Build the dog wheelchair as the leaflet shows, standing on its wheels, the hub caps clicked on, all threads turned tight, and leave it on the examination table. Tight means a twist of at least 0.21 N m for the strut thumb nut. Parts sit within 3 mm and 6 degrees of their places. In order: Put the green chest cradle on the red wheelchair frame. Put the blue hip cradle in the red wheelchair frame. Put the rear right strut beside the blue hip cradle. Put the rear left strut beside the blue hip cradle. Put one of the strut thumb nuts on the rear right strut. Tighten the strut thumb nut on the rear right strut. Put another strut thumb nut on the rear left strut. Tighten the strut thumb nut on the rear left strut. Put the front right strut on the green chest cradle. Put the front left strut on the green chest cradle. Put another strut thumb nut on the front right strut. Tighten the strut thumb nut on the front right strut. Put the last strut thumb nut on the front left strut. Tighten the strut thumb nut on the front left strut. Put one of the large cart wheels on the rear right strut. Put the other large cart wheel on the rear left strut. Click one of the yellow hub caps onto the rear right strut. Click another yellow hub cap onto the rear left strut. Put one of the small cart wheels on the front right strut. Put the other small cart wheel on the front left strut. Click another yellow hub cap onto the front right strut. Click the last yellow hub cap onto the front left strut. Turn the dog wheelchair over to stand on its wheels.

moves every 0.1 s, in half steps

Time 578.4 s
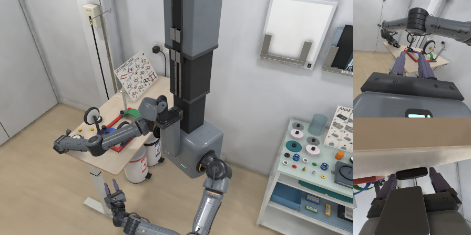C541 R315833577508550586400500510082e382768498 L404792456458489590590480539036e510795375

R500500500500500500460
R498500500500500500490
R498500500500500500490
R500500500500500500490
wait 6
R502500500
hold
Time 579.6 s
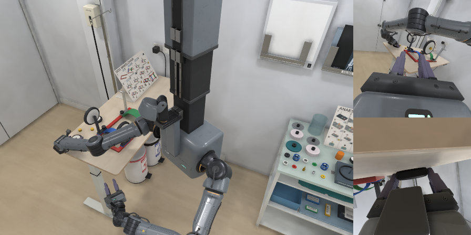C541 R315833577508550586400500510079e382768498 L403792456458489590590480539036e510795375

hold
hold
R500468502 L516476502509498493500
R500434502502498498500 L533454507516494486500
R495410503510490489500 L538450505516494486500
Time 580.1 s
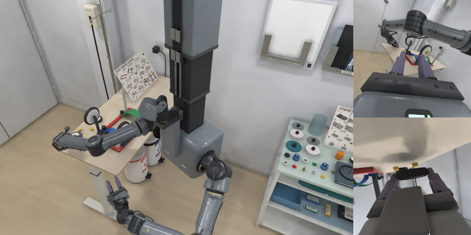C541 R315823578507549587400502508079e383765495 L408786457455486588587471540036e514797374

R493394507519484478500 L534456503516496488500
R489384509526480473500 L520474501511498493500
R486384510530478470500
R484390512531478468500 L500498502500500500500
R484402512530480470500
